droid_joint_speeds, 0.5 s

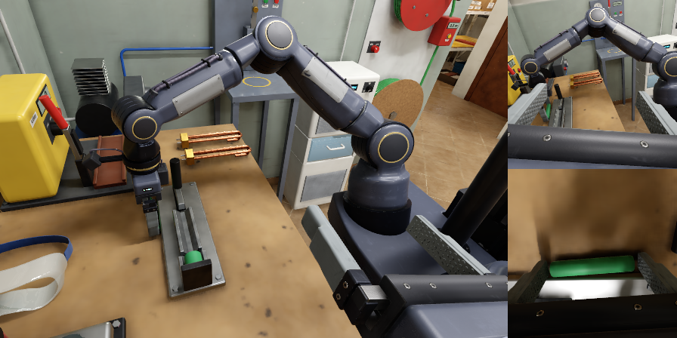R joints 17 49 27 69 -43 70 -166, 598 -253 20, 4 0 -100, 7 -100 0, 110. L joints 25 13 17 100 56 92 52, 392 120 301, -12 -99 -11, -96 14 -23, 110. Torso joints 505. Camera 567 251 492, -31 -75 -59, -94 33 7

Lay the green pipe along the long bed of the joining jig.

[0.00, 0.00, 0.00, 0.00, 0.00, 0.00, 0.00, 0.18, 0.00, 0.00, 0.00, 0.00, 0.00, 0.00, 0.00, 0.00, 0.000]
